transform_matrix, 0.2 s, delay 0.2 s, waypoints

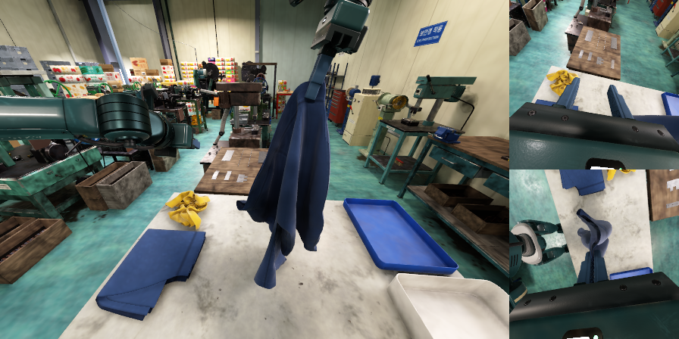R 498 -72 620, 0 26 -97, 100 0 0, 3. L 541 236 482, 85 4 -53, 4 -100 -2, 52. Base. Head 5 30. Camera 119 8 656, 86 8 -50, 9 -100 0
right matrix: -0.001 1.000 -0.002 0.498 0.967 0.002 0.255 -0.072 0.255 -0.002 -0.967 0.620; gripper: 0.003
left matrix: 0.531 0.042 0.846 0.541 0.008 -0.999 0.045 0.236 0.847 -0.017 -0.531 0.482; gripper: 0.052
base: 0.000 0.000 0.000
head: 0.088 0.523

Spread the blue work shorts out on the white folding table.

right matrix: 0.000 1.000 0.000 0.497 0.966 0.000 0.260 -0.071 0.260 0.000 -0.966 0.621; gripper: 0.000
left matrix: 0.538 -0.230 0.811 0.537 -0.138 -0.973 -0.185 0.249 0.832 -0.012 -0.555 0.468; gripper: 0.056
base: -0.001 0.000 0.001
head: 0.089 0.522
